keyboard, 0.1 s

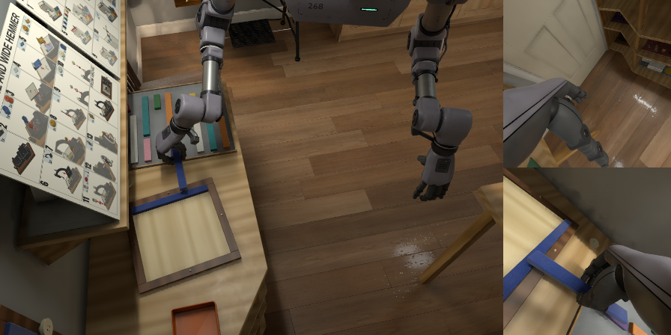R -273 1015 739, 13 99 7, -96 14 -25, 21, tips 15 27 125, 22 63 126, 5 63 125, -12 41 60, -27 38 55. L 475 965 623, 6 92 38, 12 -38 91, 96, tips 15 12 123, 26 -105 124, 5 -106 125, -16 -106 122, -40 -102 103. Base. Camera 1881, -2 82 57, 100 3 0

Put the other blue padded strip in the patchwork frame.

R> d12 s20 i1 q1 l1 x15
